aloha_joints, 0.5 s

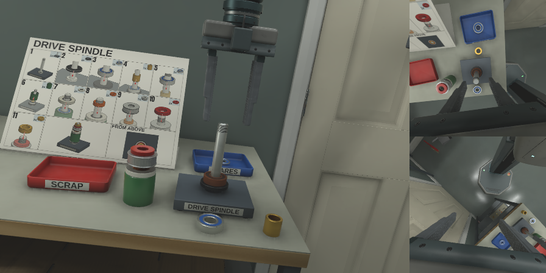R joints -9 145 31 133 -39 64 -129, 372 -239 1244, 0 0 -100, 0 100 0, 128. L joints 96 39 -90 117 -84 91 45, 525 162 1059, -1 0 -100, -55 -84 1, 66. Torso joints 759. Base. Camera 79 562 1173, 76 -60 -26, -59 -80 13
[1.672, 0.684, -1.574, 2.043, -1.466, 1.587, 0.777, 0.52, -0.154, 2.535, 0.542, 2.318, -0.674, 1.119, -2.255, 1.00, 0.759, 0.000, 0.000, 0.000]

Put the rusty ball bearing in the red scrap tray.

[1.485, 0.684, -1.669, 2.027, -1.703, 1.462, 0.772, 0.52, -0.154, 2.535, 0.541, 2.319, -0.674, 1.118, -2.254, 1.00, 0.759, 0.000, 0.000, 0.000]
